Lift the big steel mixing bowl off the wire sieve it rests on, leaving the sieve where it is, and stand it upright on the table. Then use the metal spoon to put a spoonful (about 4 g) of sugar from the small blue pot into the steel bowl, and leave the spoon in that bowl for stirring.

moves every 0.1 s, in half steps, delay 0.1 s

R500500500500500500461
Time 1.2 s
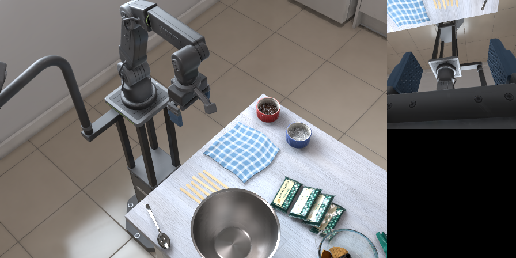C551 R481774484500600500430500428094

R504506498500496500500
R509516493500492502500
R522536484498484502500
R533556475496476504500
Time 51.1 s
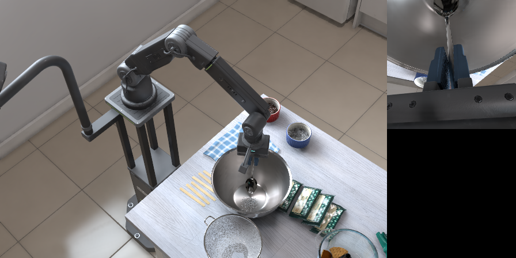C551 R526853494502600502402502518011

R496542478479502504500
R496544481480502502500
R499540488484500502500
R500536496494500501500
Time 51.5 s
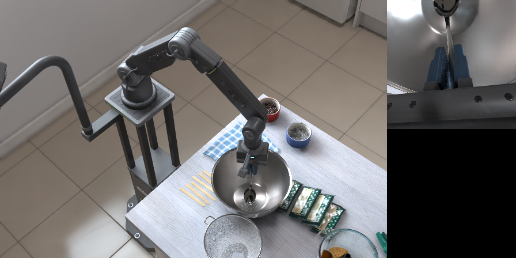C551 R526862490500599488402502519011

R500532504504500498500
R501532512516500498500
R502532518524500496500
R504532521527500495500
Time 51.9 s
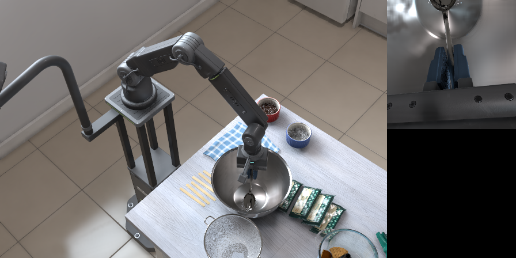C551 R526869492501600498402502519011

R504528519527500495500
R503524514521500496500
R503516510512500497519
R501508506
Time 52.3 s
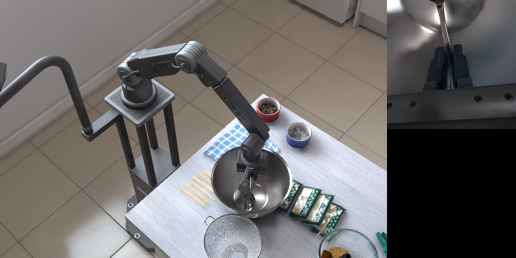C551 R527874495504599512402502519011

hold
hold
hold
hold
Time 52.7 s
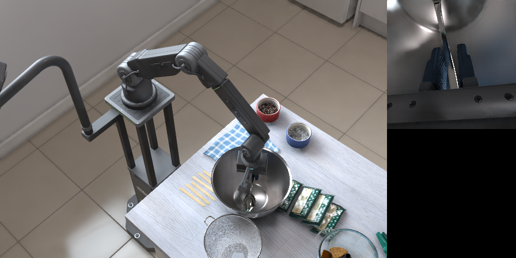C551 R527874496505599512402502519028

hold
hold
hold
hold
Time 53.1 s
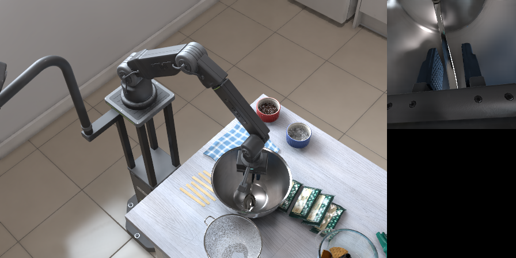C551 R527874496504599512402502519030

R500488500
R498470500502500500540
R498446502500500500540
R496426504500500500540
R489412509500500500540
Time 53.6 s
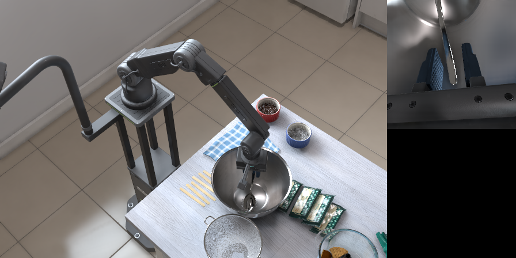C551 R526866496505599513402502519038

R483406512500500500540
R480404516500500500540
R480408518500500500533
R484428515
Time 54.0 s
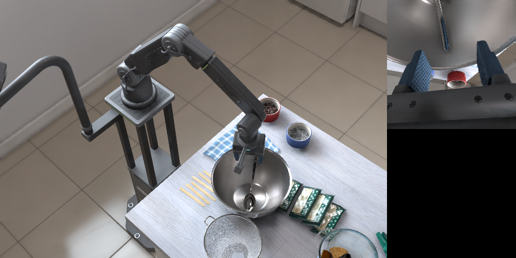C551 R523849498505599513402502519070

R491452509
R496478504
hold
R500500500
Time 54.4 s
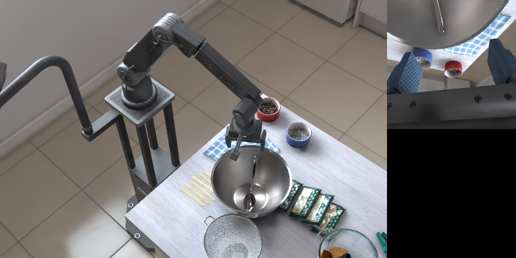C551 R521837500505599512402502519094

hold
hold
hold
hold
